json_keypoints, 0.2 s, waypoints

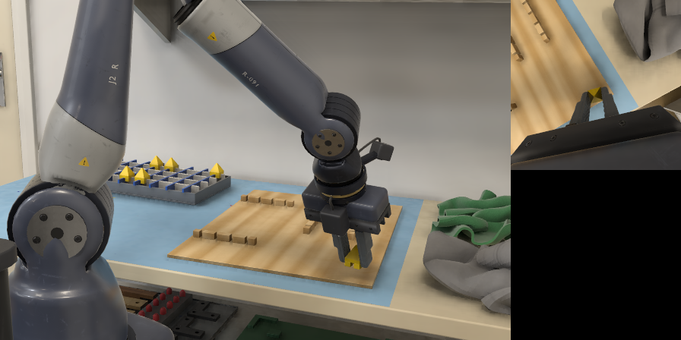R 311 -317 844, 41 -12 -91, -27 -96 0, 24. Base. Camera -534 -448 1171, 92 31 -23, 33 -94 2
{"arm": {"points": [262.6, -302.6, 952.4, 317.2, -295.6, 843.6, 305.4, -337.6, 843.8]}, "base": [0.0, 0.0, 0.000]}

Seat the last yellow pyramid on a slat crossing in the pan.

{"arm": {"points": [263.3, -301.1, 971.6, 316.8, -298.1, 862.8, 307.2, -332.2, 862.9]}, "base": [-0.1, 0.1, 0.000]}
